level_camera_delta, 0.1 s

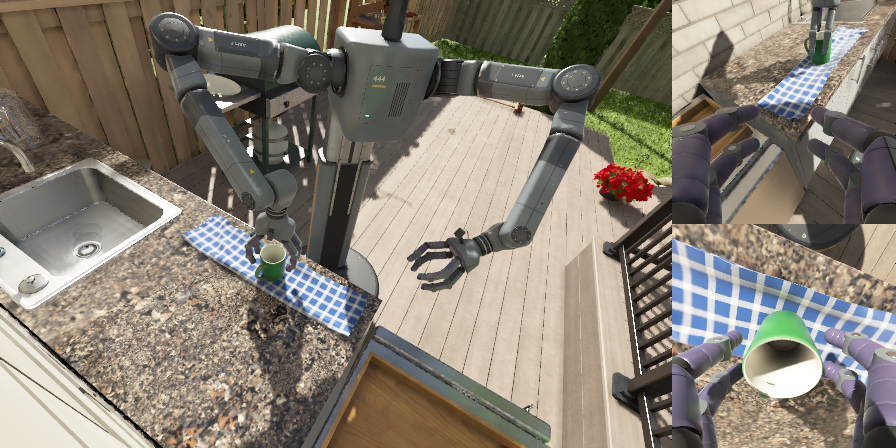R -84 791 629, -3 99 -12, 99 1 -17, 95, tips 22 -57 175, 22 57 176, -22 57 176, -22 -58 176. L 352 710 567, -85 47 -22, -13 23 97, 60, tips 22 40 176, 22 -39 176, -22 -40 176, -22 39 176. Camera 864, 10 69 71, 99 -14 0

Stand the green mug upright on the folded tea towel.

R500497500500500500501t500500500i500500500m500500500 L500500500500500500501t500500500i500500500m500500500r500500500
